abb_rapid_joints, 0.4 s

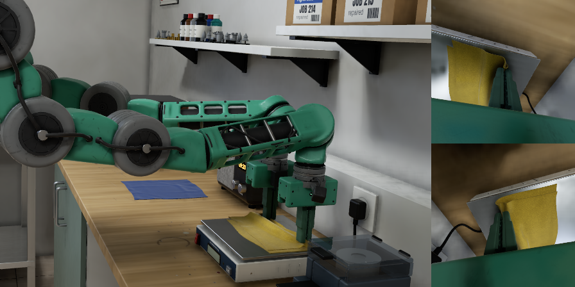R joints -9 24 43 30 138 121 57, 602 -146 57, 0 0 -100, -100 0 0, 2. L joints -20 38 30 26 141 116 72, 601 13 56, 0 0 -100, 100 0 0, 2. Torso joints 278. Base. Camera 3 -1151 460, 36 92 -17, 93 -35 6
T_ROB_R: MoveAbsJ [-8.5,24.2,43.2,30.4,138.4,120.9,57.2], vmax, fine, tool0;
T_ROB_R: g_MoveTo 2.2;
T_ROB_L: MoveAbsJ [-20.4,37.6,30.5,26.3,141.1,116.0,71.8], vmax, fine, tool0;
T_ROB_L: g_MoveTo 2.3;
Set_torso [277.5];
Set_base [0.0,0.0,0.0];

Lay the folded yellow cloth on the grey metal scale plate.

T_ROB_R: MoveAbsJ [-8.4,25.7,42.7,29.6,138.2,121.3,56.9], vmax, fine, tool0;
T_ROB_R: g_MoveTo 28.9;
T_ROB_L: MoveAbsJ [-20.2,39.3,29.7,25.5,141.0,116.1,71.6], vmax, fine, tool0;
T_ROB_L: g_MoveTo 29.7;
Set_base [0.0,0.1,0.0];
